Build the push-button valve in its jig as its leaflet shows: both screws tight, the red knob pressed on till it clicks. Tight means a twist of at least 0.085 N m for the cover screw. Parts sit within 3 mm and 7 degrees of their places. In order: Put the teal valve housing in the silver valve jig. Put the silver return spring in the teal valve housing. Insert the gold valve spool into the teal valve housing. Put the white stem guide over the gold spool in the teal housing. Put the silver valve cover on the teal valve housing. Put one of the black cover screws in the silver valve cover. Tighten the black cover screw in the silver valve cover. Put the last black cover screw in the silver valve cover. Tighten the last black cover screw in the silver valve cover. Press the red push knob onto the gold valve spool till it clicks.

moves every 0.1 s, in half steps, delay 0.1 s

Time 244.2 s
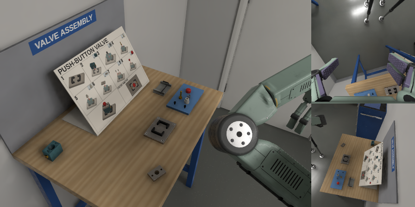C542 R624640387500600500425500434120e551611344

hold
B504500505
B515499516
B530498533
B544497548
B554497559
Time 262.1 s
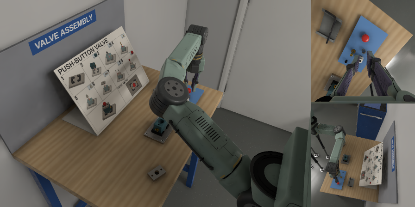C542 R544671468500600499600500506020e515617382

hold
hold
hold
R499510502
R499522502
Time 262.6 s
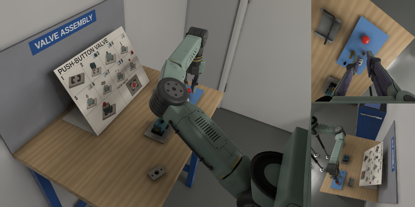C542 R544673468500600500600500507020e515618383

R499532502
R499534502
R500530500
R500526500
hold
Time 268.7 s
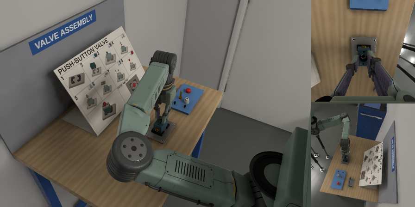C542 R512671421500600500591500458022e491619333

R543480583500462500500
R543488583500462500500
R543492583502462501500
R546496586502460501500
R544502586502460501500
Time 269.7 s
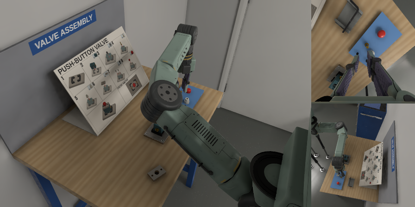C542 R534668462500600499597500524022e510614376

R504522509
hold
hold
R498500499
hold
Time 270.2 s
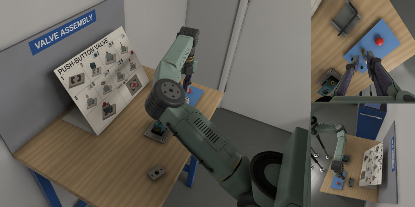C542 R535672466500600500595500531022e512616379

hold
R500512500501500498500
R500524500
R500532500
R502528501
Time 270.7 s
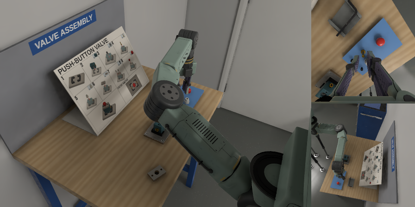C542 R535675466500600500595499531022e511617378

R500518500
hold
R500500500
R500498500500500500479
hold
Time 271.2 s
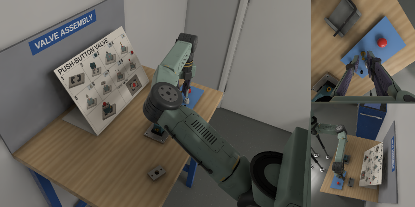C542 R535678466500600500595500531020e510619379

hold
hold
hold
hold
hold
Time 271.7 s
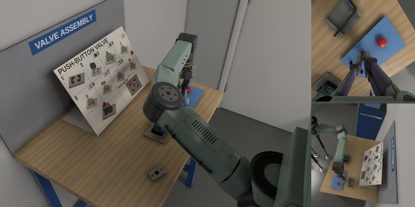C542 R535678466500600500595500531007e510619379

hold
hold
hold
R500478500
R499454498500496500500
R491434481500484500500
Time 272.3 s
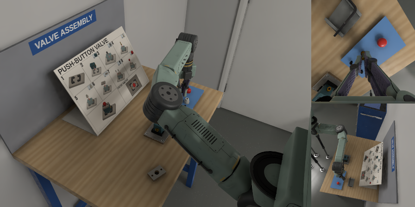C542 R535677466500600500595499531007e511618378

R481432459500470500500e481480463
R470440433498462499500e465484440
R460456415498458499500e459484426
R456470406498456499500e452496413
R454482401498456499500e453504409
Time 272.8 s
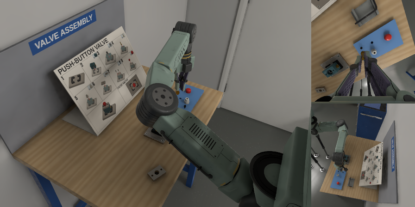C542 R529661453500600501584499554007e505612366

R450494398498456499500
R454502401498458499500
R460510409498460499500
R465518421498464499500
R475526449498476499500e482522449
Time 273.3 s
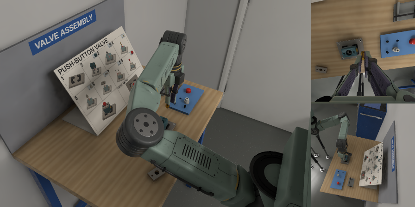C542 R518660428500600501558499582007e496611341

R486528475498486499500e480542482
R495522490e486534498
hold
hold
hold
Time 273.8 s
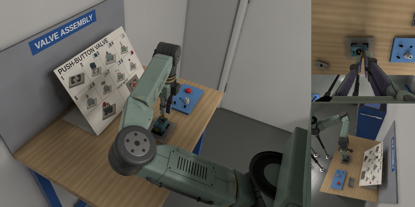C542 R515665421500600500547500588007e493616334

hold
R500502500
R500502500
R500504500
hold
R500502500
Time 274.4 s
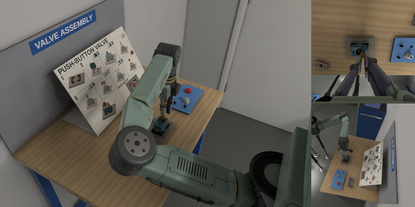C542 R515665421500600500547500588007e492617334

R500502500
hold
R500502500
R500502500
R500502500
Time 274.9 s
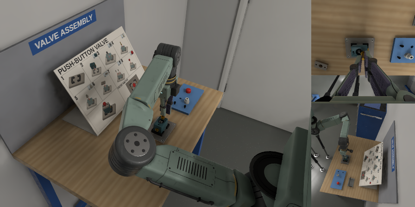C542 R515666421500600500547500588007e492617334

R500502500
R500502500
R500504500
hold
R500500500
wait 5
R498498499
R499498498
R497498495
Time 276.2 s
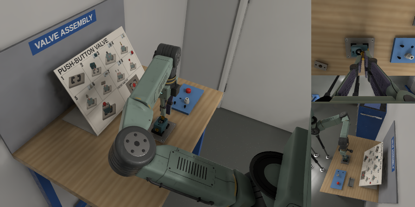C542 R515666421500600500547500588007e492617334

R496498493
R495500494
R499502498
R501504498
hold
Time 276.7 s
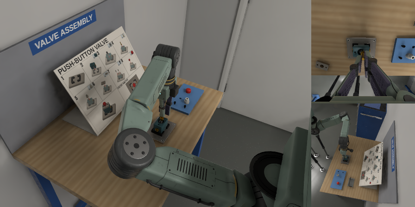C542 R514666420500600500547500588007e492617333

hold
R499500498
hold
R497500497
R497500497
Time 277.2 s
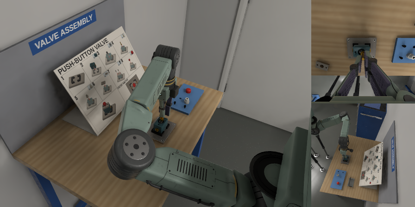C542 R514666419500600500547500588007e492617332

R497500497
R499498496
hold
R499498498
R499498498
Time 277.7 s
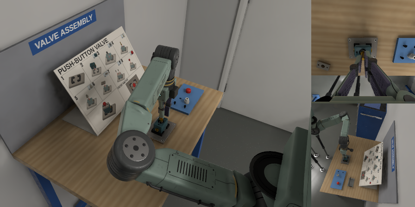C542 R513666418500600500547500588007e492617331

R497498497
hold
R499500498
R499500496
hold
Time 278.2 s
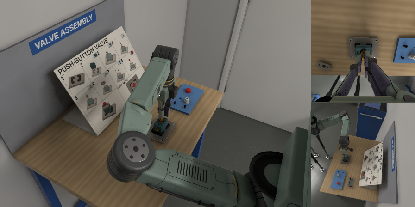C542 R513666418500600500547500588007e492617330

R499498498
hold
R499500498
R499500498
hold
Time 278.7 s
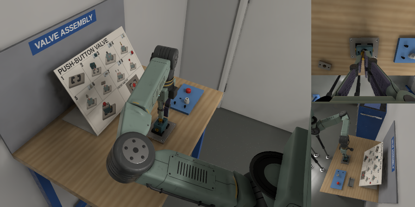C542 R512666417500600500547500588007e492617330

R498498499
hold
R501498498
R501498498
hold
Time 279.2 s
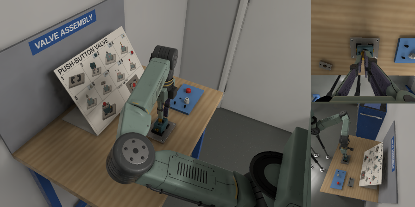C542 R512665417500600500547500588007e492617329

R500498500
R500498500
R500496500
R500496500
R500496500
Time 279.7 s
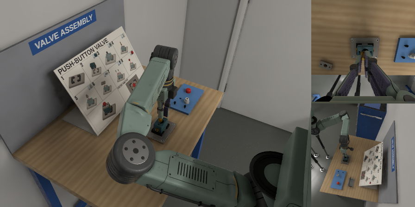C542 R512665416500600500547500588007e492617329

R500492500
R500490500
R500492500
hold
hold
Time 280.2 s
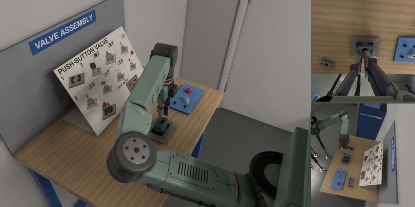C542 R512663416500600500547500588007e492616329

hold
R501502502
R502502507
R505502510
R506504508
R503508505
